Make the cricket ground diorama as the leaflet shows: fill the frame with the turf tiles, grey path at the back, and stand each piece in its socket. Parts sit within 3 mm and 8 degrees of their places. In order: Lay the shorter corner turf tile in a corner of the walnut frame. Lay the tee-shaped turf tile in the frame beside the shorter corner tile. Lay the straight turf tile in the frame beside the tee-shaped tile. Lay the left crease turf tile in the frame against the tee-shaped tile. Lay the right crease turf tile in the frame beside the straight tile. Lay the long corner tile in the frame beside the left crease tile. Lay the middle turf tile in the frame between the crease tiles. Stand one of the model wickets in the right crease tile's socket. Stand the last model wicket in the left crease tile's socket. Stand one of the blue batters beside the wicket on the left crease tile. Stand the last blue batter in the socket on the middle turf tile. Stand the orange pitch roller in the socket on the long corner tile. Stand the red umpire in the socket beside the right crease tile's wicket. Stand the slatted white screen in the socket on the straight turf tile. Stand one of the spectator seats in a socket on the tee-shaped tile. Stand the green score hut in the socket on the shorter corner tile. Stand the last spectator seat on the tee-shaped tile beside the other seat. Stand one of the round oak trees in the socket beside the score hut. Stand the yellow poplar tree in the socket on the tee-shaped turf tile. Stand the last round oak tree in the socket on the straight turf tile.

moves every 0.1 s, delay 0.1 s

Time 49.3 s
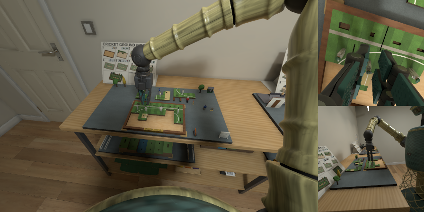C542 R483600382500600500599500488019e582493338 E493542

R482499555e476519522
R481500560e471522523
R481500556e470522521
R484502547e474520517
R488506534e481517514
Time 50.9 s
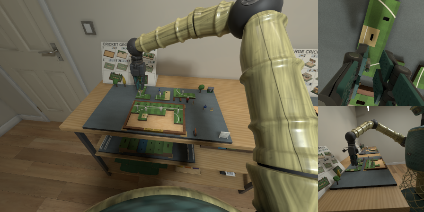C542 R472607417500600500599500488019e564509352 E493542

R499517499e499508505
R499514500e499507504
R500509500500500500481e499504502
Re500502501
hold
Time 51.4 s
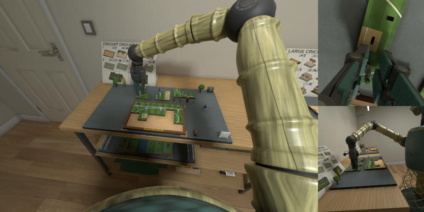C542 R471613417500600499599500488009e564511354 E493542

R500500500
R500499500
R500493500
R500486499
R503474495
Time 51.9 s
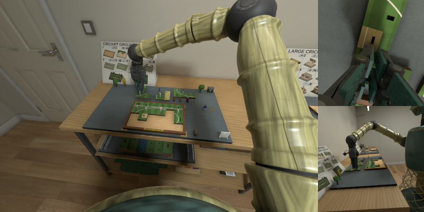C542 R471611417500600499599500488006e564511354 E493542

R507466489e513481487
R515469477501500500500e523478483
R523478466502500499500e530475479
R528486457e535474475
R531490450501500499500e538475472
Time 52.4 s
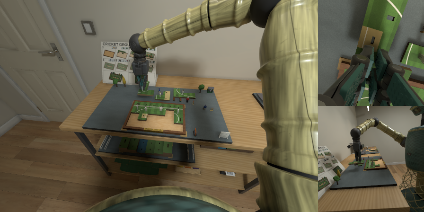C542 R481597403500600503599500488006e577497343 E493542

R533493448501500499500e539478471
R533494449501500500500e538480470
R534493449501500500500e538481468
R534492449501501499500e538484467
R535492449501500499500e538486466
